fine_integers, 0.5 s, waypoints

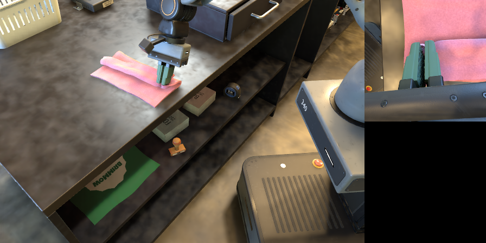R 559 -131 801, 25 38 -89, 87 -50 3, 5. Camera 547 485 1322, -4 -66 -75, -100 7 -1
55894,-13117,80054,-24767,-14420,-6129,464

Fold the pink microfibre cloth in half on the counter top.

56152,-13243,80253,-24765,-14398,-6127,407
